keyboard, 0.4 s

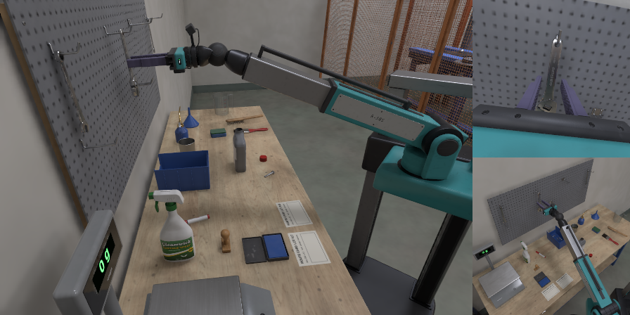R -332 172 937, -99 3 -10, -10 0 99, 45. Camera 1659, -1 49 87, 100 3 0

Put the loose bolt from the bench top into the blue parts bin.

> d75 f15 w17 i3 e1 l3
